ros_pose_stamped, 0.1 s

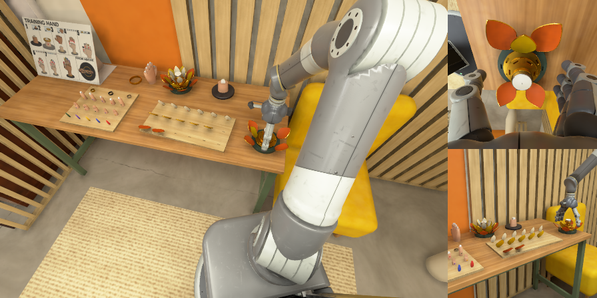R 528 -143 81, -1 0 -100, 90 -43 -1, 149, tips 0 -87 176, 30 85 178, 0 85 178, -30 84 178. Base. Head -10 56. Camera 10 144 771, 55 -10 -83, -17 -98 0
pose: {position: {x: 0.5278, y: -0.1431, z: 0.0813}, orientation: {x: -0.846, y: -0.534, z: 0.002, w: 0.004}}
gripper: {position: 0.1485}
thumb: {thumb_x: 0.0000, thumb_y: -0.0872, thumb_z: 0.1763}
index: {index_x: 0.0303, index_y: 0.0853, index_z: 0.1781}
middle: {middle_x: 0.0000, middle_y: 0.0846, middle_z: 0.1782}
ring: {ring_x: -0.0303, ring_y: 0.0844, ring_z: 0.1782}
base: {forward: 0.0000, left: 0.0000, turn_left: 0.000}
head: {pan: -0.175, tilt: 0.976}

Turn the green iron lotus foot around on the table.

pose: {position: {x: 0.5280, y: -0.1439, z: 0.0466}, orientation: {x: -0.846, y: -0.534, z: 0.000, w: 0.001}}
gripper: {position: 0.1384}
thumb: {thumb_x: 0.0000, thumb_y: -0.0827, thumb_z: 0.1777}
index: {index_x: 0.0303, index_y: 0.0831, index_z: 0.1792}
middle: {middle_x: 0.0000, middle_y: 0.0816, middle_z: 0.1787}
ring: {ring_x: -0.0303, ring_y: 0.0830, ring_z: 0.1787}
head: {pan: -0.177, tilt: 0.976}
